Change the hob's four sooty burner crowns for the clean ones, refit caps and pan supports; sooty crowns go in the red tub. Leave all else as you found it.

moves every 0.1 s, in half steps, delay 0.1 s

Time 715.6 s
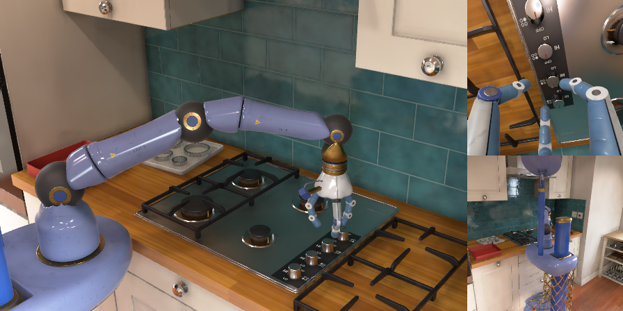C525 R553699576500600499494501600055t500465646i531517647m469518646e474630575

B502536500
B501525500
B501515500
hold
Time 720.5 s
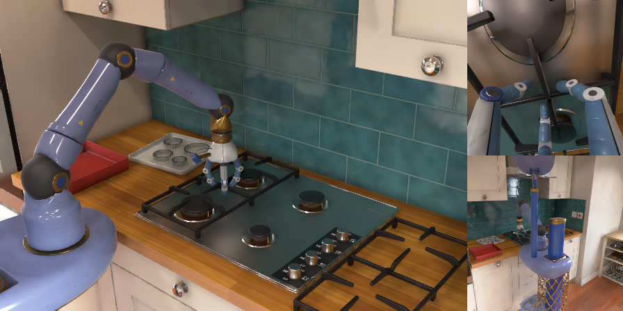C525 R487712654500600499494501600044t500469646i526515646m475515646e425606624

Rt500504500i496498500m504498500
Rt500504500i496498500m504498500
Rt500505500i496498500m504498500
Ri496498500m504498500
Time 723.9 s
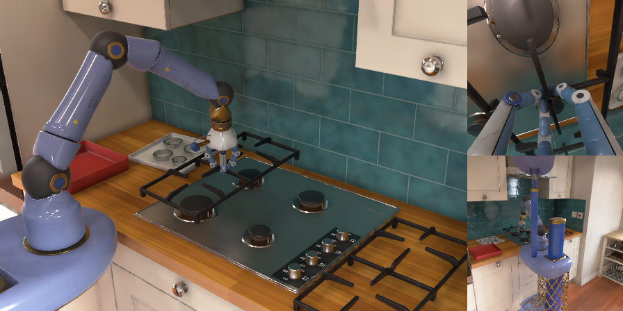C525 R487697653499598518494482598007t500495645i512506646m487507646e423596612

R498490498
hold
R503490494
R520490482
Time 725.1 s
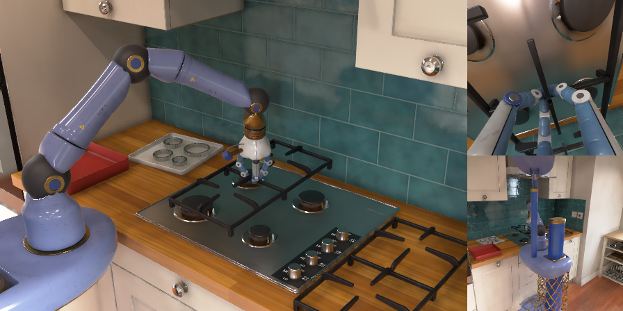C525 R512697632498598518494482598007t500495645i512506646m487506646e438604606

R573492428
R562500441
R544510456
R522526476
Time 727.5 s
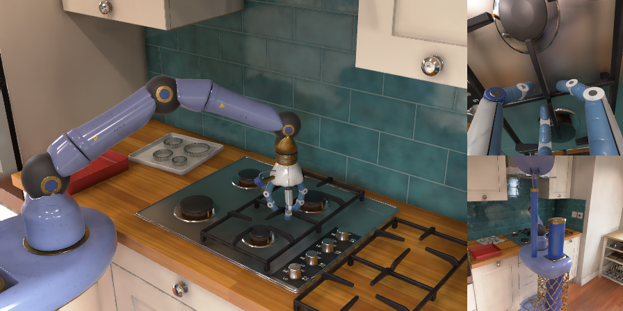C525 R530712615500600500494500600049t500470646i528516646m469518646e453623606

Rm503498500
hold
hold
hold
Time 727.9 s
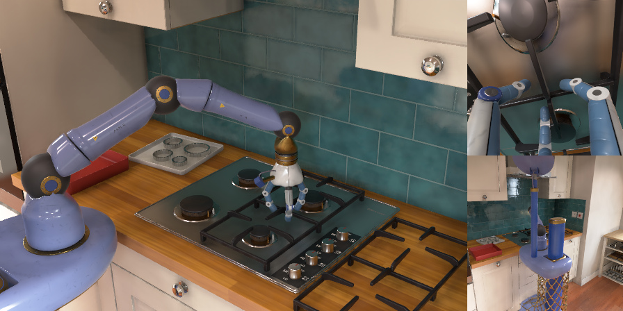C525 R530712615500600500494500600054t500465646i530518646m469518646e453623606

R498474500
R497452506t500496500i503501500m497502500
R487448531500504500500t500491500i508504500m492504500
R476458560500508502500t500486500i512507500m488507500
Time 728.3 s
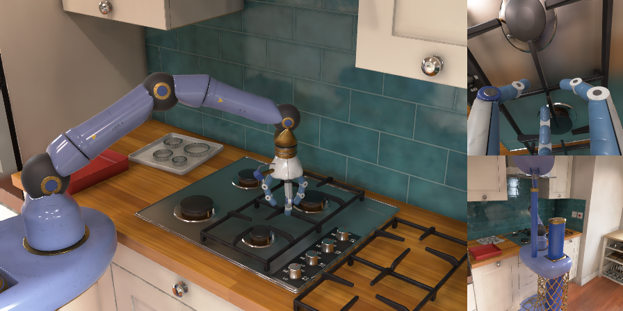C525 R530706616501600500494500600058t500463646i532518646m468518646e452621605

R468474583500510502500t500488500i511506500m490506500e474494542
R465490595500512500500t500493500
R463498599500512500500
R461500599500512500500
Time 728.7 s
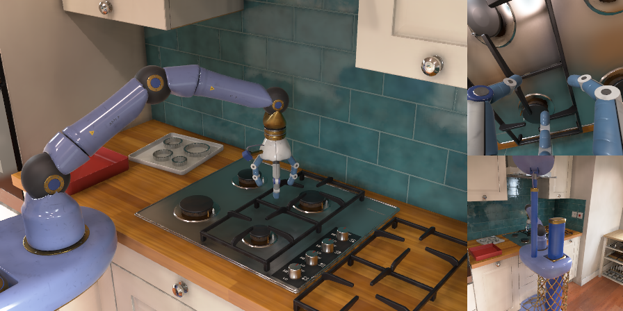C525 R523701634500600500502500600083t500450646i543525646m457524646e447619613

R461500601500512500500
R463500599500510500500
R463500597502510500500
R463500597502512500500
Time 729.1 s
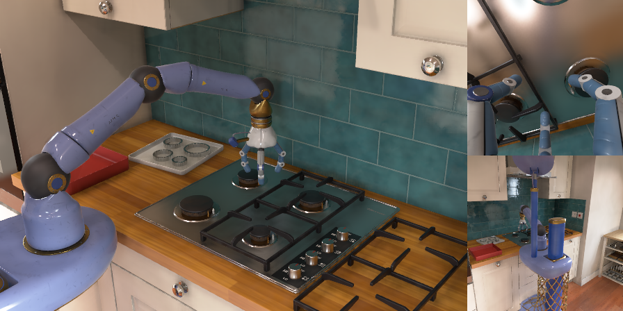C525 R515701655500600499511501599084t500450647i544525646m457525646e442622622

R465498593500512500500
R469500581500510502500
R476502562502506500500
R486502539502504500500
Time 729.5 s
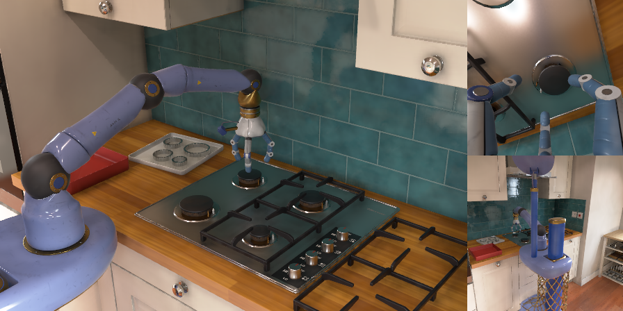C525 R507701674500600499519501598084t500450647i544525646m457525646e439629629

R494500520
hold
R500500500
hold
hold
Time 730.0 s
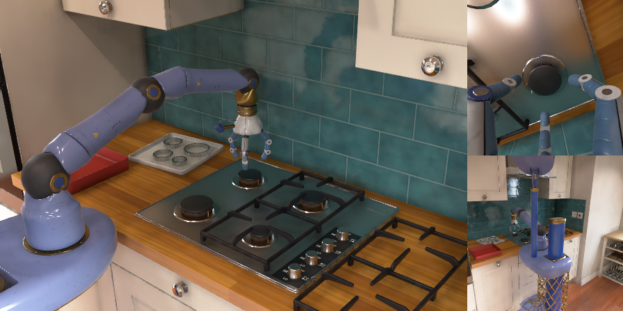C525 R506702677500600500520500598084t500450647i544525646m457525646e440632631

R500520500
R502542500
R502548502
R502542500
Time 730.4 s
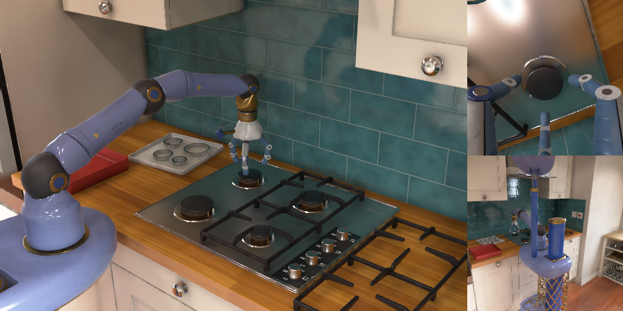C525 R506707678500600500520500598084t500450646i544525646m457525646e440633631

R500532500
R498524500
hold
hold
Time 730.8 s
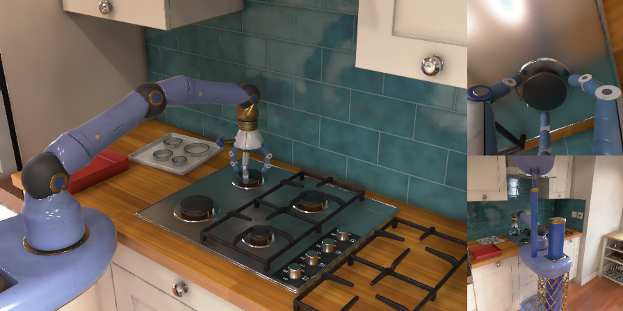C525 R506714678500600500520500598084t500450646i544525646m457525646e440636632

R500500500
R500500500t500505500i495498500m504498500
hold
Rt500505500i495498500m504497500
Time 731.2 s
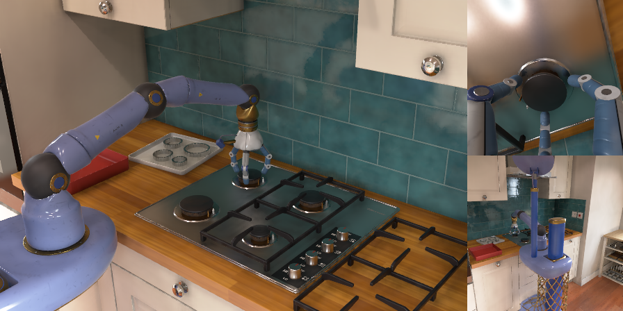C525 R506714678500600500520500598080t500452647i542524646m459524646e440636632

Rt500505500i496497500m504498500
Rt500505500i496497500m504498500
Rt500501500i499499500m502499500
Rt500504499i495497499m506496499
Rt500505499i493496499m507495499
Rt500507499i493496499m508495499
Rt500506499
R500492500
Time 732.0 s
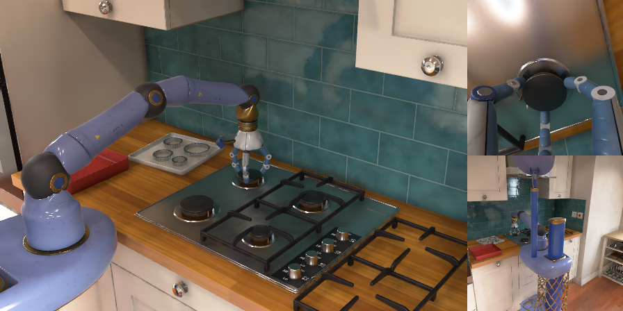C525 R506714678500600500520500598071t500456647i537521646m462522646e440636632

R500478500
R500462500m507495499
R500448498e494486499
R498448498
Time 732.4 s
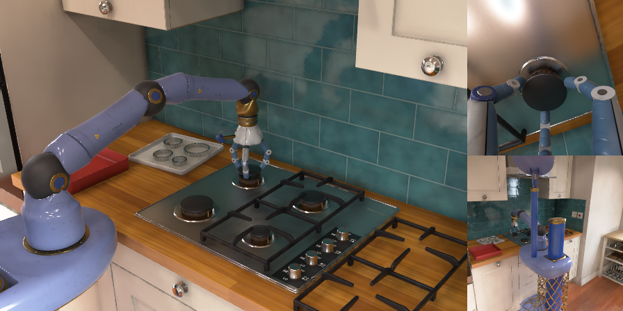C525 R506709678500600500520500598071t500456646i537521646m462522646e440635632

R498458500
R502476500
R502490498
hold
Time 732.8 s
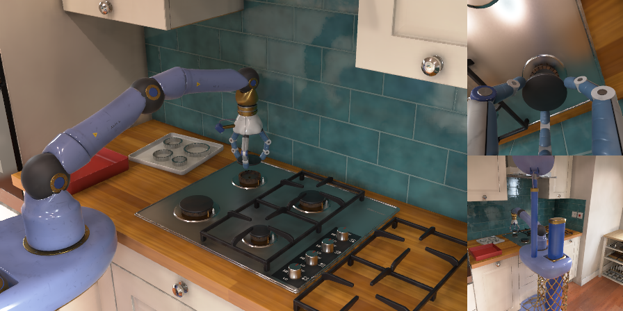C525 R506701678500600500520500598071t500456646i537521646m462522646e439632631

hold
hold
R504498476
R507498446
R508498416
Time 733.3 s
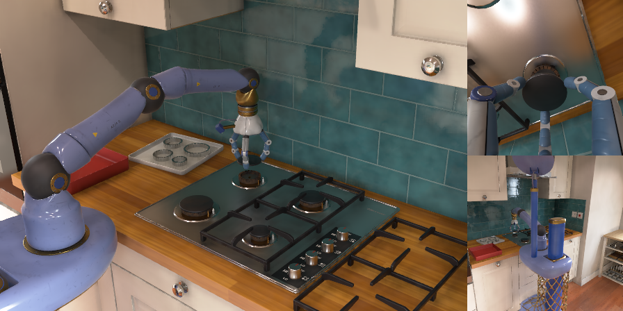C525 R507702676500600500520500598071t500456646i537521646m462522646e439631631

R507500400
R510500394
R512498391
R514498393
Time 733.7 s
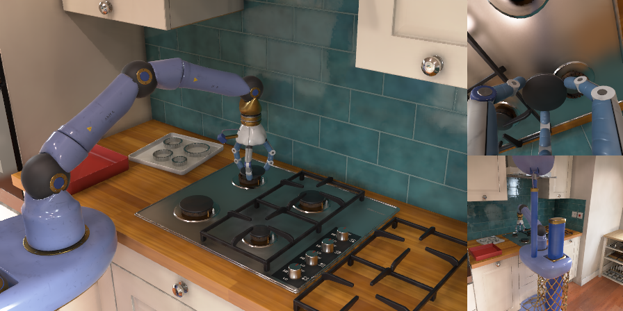C525 R509702656500600500520500598071t500456646i537521646m462522646e436618625

R513500401
R508520428
R504540456
R500540482
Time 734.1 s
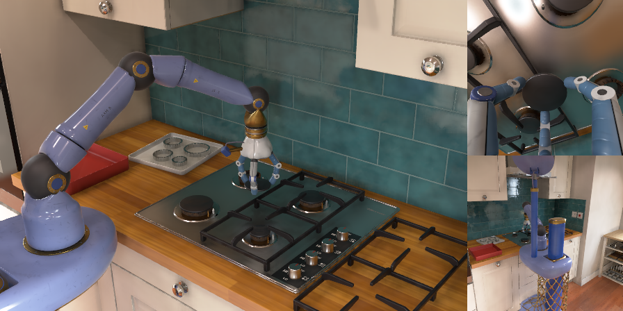C525 R511703637500600500520500598071t500456646i537521646m462522646e438611617

R499528494e503512510
R498514500i493497499m507494499
R500506502t500504499i495498499m505495499
R500500500t500502500i498499500m502499500
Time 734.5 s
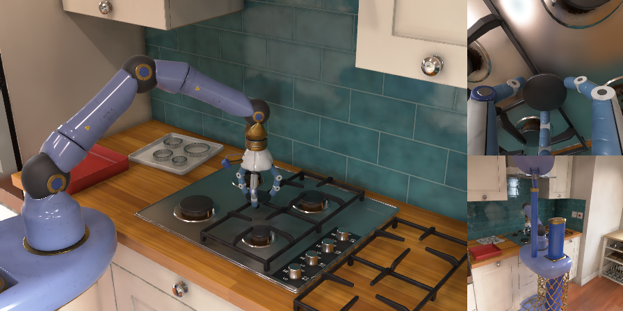C525 R511710634500600500520500598071t500456646i537521646m462522646e439614618

Rt500499500i501500500m500501500
Rt500499500m499501500
Rt500498500i502501500m499501500
Rt500497500i502501500m498501500
Rt500496500i504502500m497502500
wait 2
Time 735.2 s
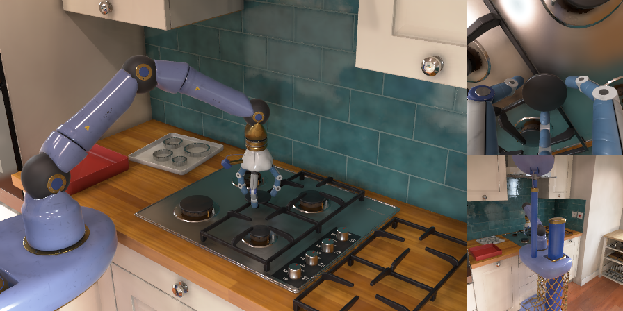C525 R511710634500600500520500598078t500452646i540523646m459524647e439614618

Ri502501500
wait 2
R500476502
R499454508t500501500i499499500m501499500
R497454538i499500500
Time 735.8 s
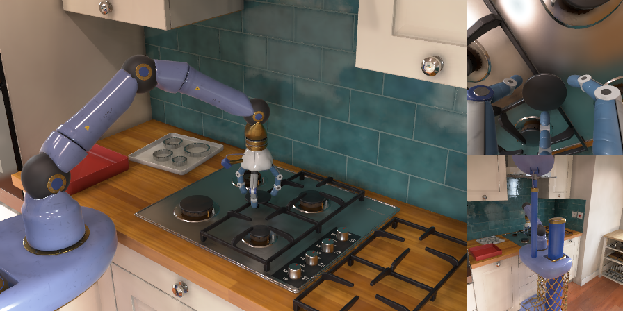C525 R511709634500600500520500598083t500451646i543525646m457525646e438613618

R492472572
R489488595
R489496599
R487500599
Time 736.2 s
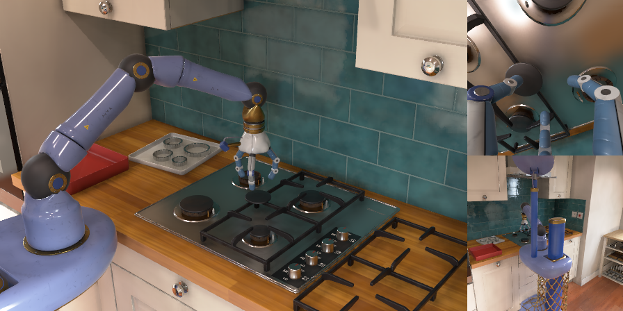C525 R510702648500600499520501598081t500451646i542525646m458524647e436614622

R487500597
R488498591
R491498581
R494500562
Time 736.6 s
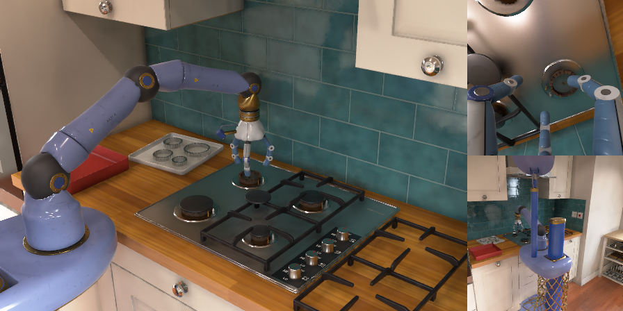C525 R507701668500600499520501598081t500451646i542525646m458524647e437624628

R498502540
R500500518
hold
hold
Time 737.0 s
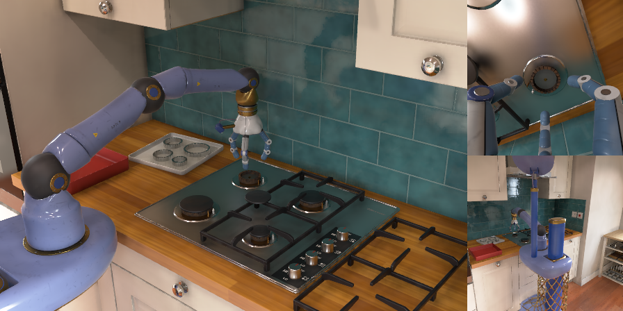C525 R506701677500600499520501598081t500451646i542525646m458524647e440632631

hold
hold
R500522500
R500546498
R500556496
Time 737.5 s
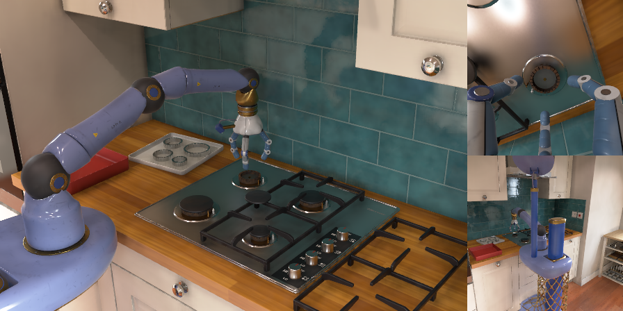C525 R506703677500600500520500598081t500451646i542525646m458524647e440633631

R500552496
R500542498
R500528500
R500514500
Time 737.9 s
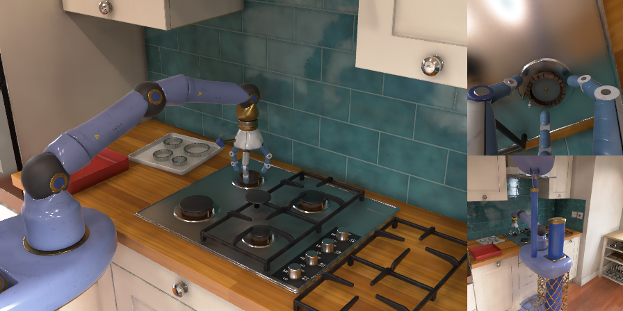C525 R506714677500600500520500598081t500451646i542525646m458524647e440636632

R500504500
hold
Rt500503500i498498500m503499500
Rt500508500i493495500m507496500
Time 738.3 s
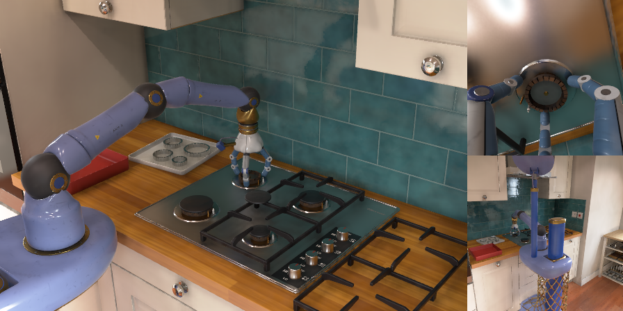C525 R506716677500600500520500598081t500452646i542525646m458524647e440636632

Rt500512500i490494500m510494500
Rt500503500i496498500m504498500
Rt500504499i493496499m508496499
Rt500507498i488494497m512494497
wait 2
R500496500i489495498
R500484500
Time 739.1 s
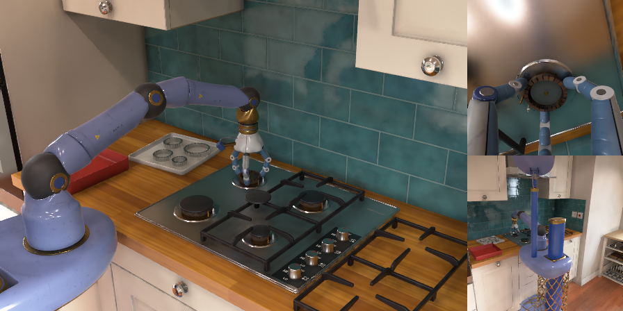C525 R506716677500600500520500598066t500460646i536520646m464520647e440636632

R498468500
R498450500
R500440500
R502450500
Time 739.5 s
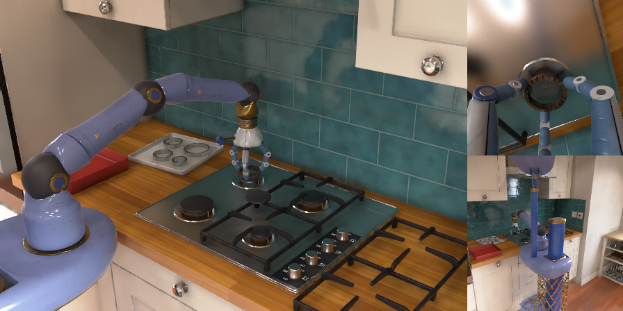C525 R506710677500600500520500598066t500460646i536520646m464520646e440634632

R502466502
R500482502
hold
R500498498
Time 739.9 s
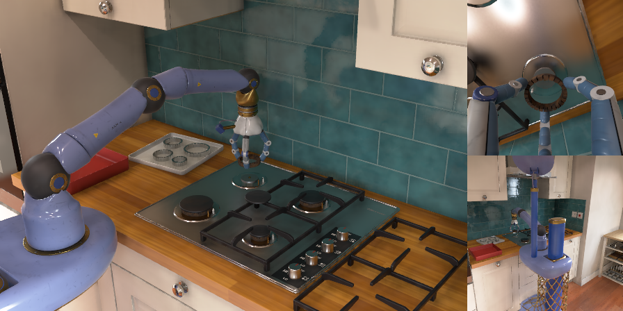C525 R506702677500600500520500598066t500460646i536520646m464520646e440632631

hold
R496500500
R472500501500498500500e469470513
R443500505500494500500
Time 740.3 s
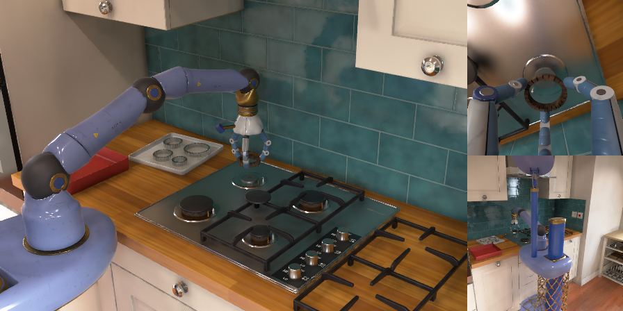C525 R506702677500600500520500598066t500460646i536520646m464520646e440632631

R413498506500492500500
R393498502500488500500
R387498502498488500500
R385498506498488500500
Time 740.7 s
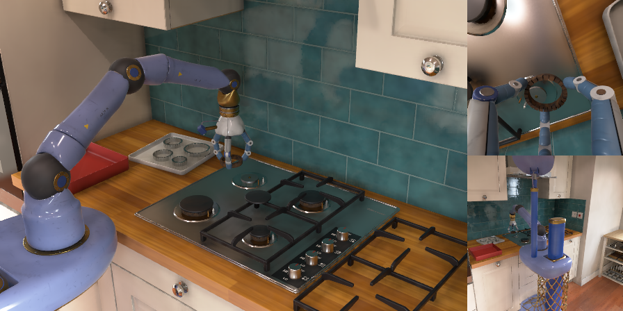C525 R490702678500600500514500599066t500460646i536520646m464520646e425617633

R387498506498488502500
R385498504498488502500
R387496506498488502500e429460490
R387496508500488502500
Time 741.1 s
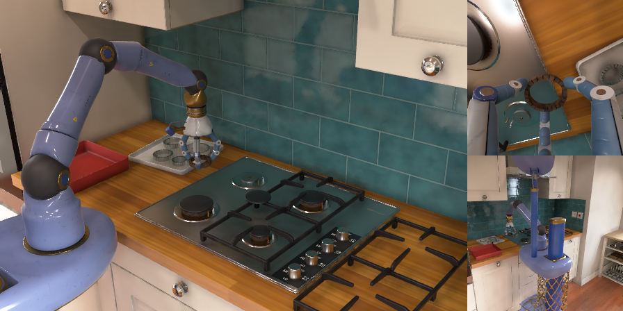C525 R465702679501600500505500600066t500460646i536520646m464520646e409604631

R389498506500488502500
R389500504498488502500
R387500504498488500500
R387500506498488500500
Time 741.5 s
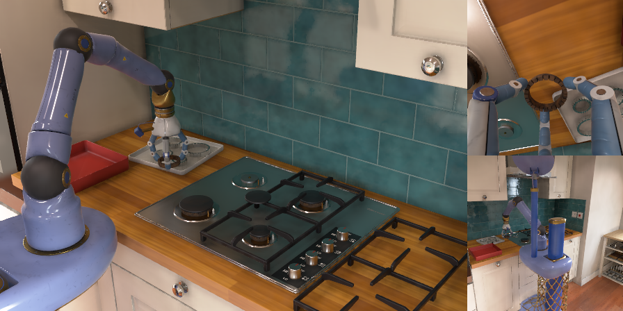C525 R441702680500600500496500600066t500460646i536520646m464520646e396596627

R389500506500488502500
R391502506500488502500
R389502506500488502500
R389498506498488502500e451492486
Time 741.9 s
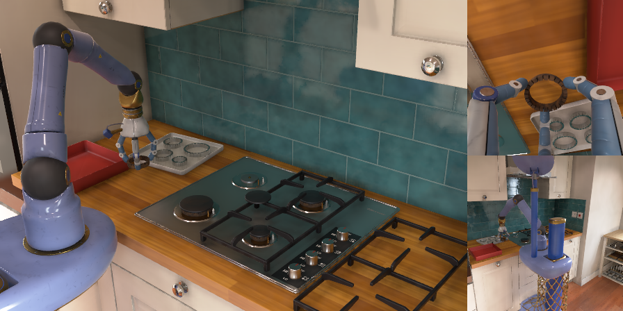C525 R417702681501600500487500599066t500460646i536520646m464520646e385592622

R389496504498488500500
R389496502500488500500m512496498
R389498504500490502500
R389500506500488502500
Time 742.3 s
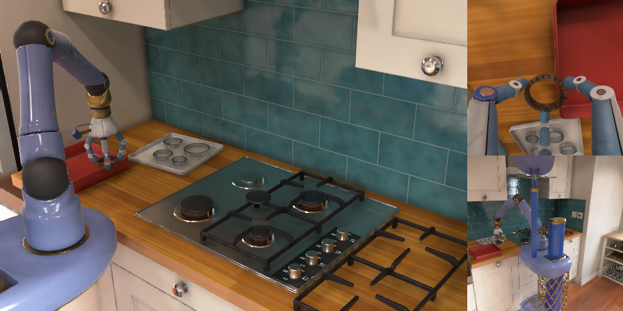C525 R393702681501600500478501598066t500460646i536520646m464520646e375590618

R393500506500488500500
R403498503500490502500
R428498501500492502500
R454500502
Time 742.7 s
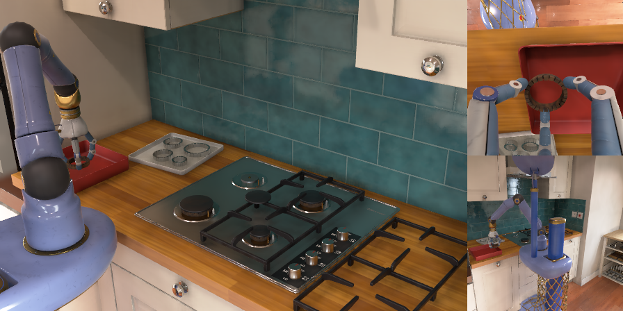C525 R371702682501600499471501596066t500460646i536520646m464520647e368591617

R476500502
hold
Ri488496497m512496497
hold
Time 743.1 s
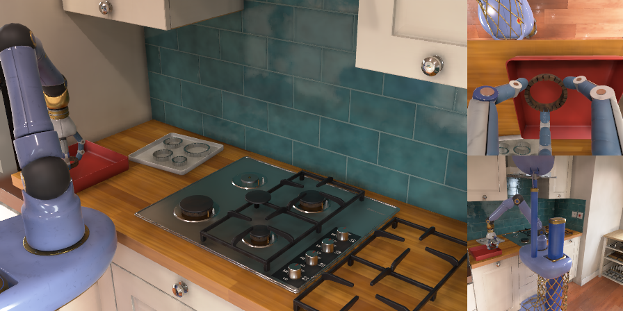C525 R364702683500600499469501595066t500460646i536520646m464520647e365591617

hold
R498522496
R497546494
R499558494500498500500
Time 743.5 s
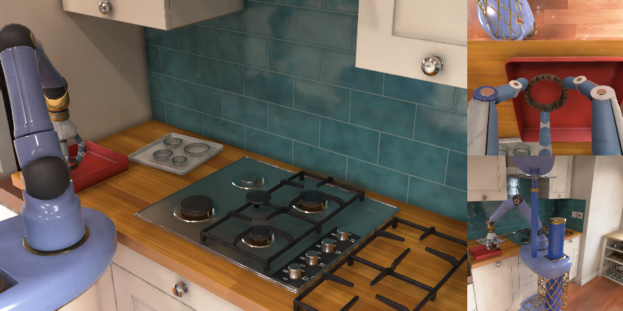C525 R364705682500600499469501595066t500460646i536520646m464521646e365592617

R500558496e486522527
R500546498
R498532500
R500514500
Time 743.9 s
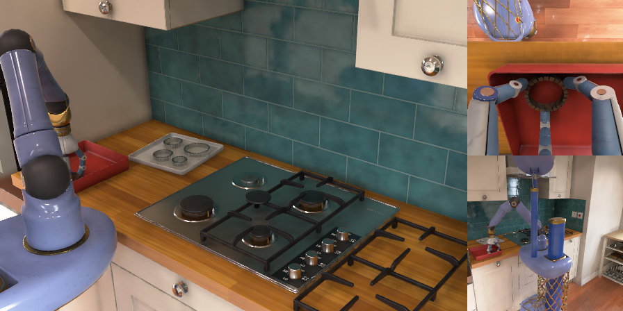C525 R364716681500600499468501595066t500460646i536520646m464521646e363596623

R500504498t500504499i491497498m509497498
Rt500501500i497499500m503499500
Rt500499500i501500500m499500500
Rt500499500i501501500m499501500
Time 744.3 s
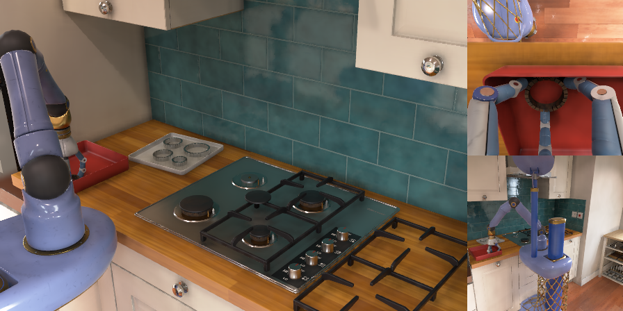C525 R364717681500600499468501595069t500459646i538521646m463521647e362597624

Rt500498500i501501500m499501500
Rt500497500i502501500m498501500
Rt500496500i503502500m497502500
Ri502501500m498501500
Rt500498500m499501500
Ri500501500
Rt500499500
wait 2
R500476500
